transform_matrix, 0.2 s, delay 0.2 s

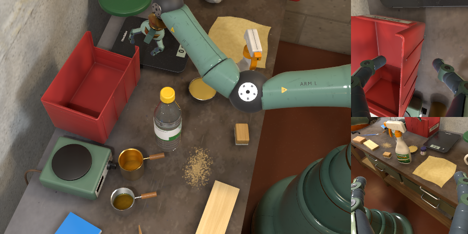R 355 -92 298, 2 94 -34, 99 -5 -9, 83, tips 0 -50 96, 0 49 97. L 463 488 151, 29 24 -93, -70 -61 -38, 46, tips 0 29 97, 0 -28 97. Camera -176 768 949, 45 -27 -85, -49 -87 1
right matrix: 0.105 0.994 0.020 0.355 0.332 -0.054 0.942 -0.092 0.938 -0.092 -0.336 0.298; gripper: 0.083; thumb: 0.000 -0.050 0.096; index: 0.000 0.049 0.097
left matrix: 0.653 -0.701 0.287 0.463 -0.758 -0.606 0.243 0.488 0.004 -0.377 -0.926 0.151; gripper: 0.046; thumb: 0.000 0.029 0.097; index: 0.000 -0.028 0.097

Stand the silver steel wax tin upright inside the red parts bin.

right matrix: 0.104 0.994 0.020 0.355 0.331 -0.053 0.942 -0.092 0.938 -0.091 -0.335 0.298
left matrix: 0.583 -0.788 0.198 0.480 -0.796 -0.505 0.334 0.508 -0.163 -0.352 -0.922 0.156
